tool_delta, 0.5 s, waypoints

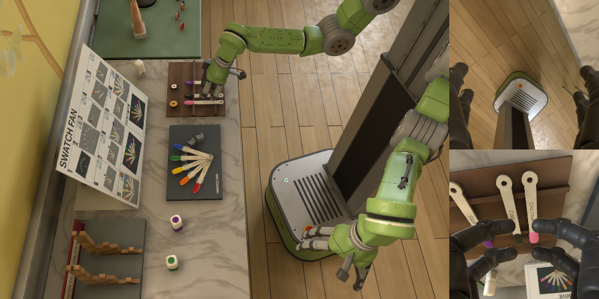R -44 1041 845, -35 94 -2, -6 -4 -100, 16, tips 18 -16 131, 18 16 130, -18 16 131, -18 -16 131. L 256 884 234, -16 99 -3, -83 -12 55, 126, tips 18 74 147, 18 -74 147, -18 -74 147, -18 74 147. Base. Camera 1898, 1 86 51, 100 -2 0

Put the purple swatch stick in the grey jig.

R506424501502507489500t500500500i500499500m500499500r500500500 L500500500
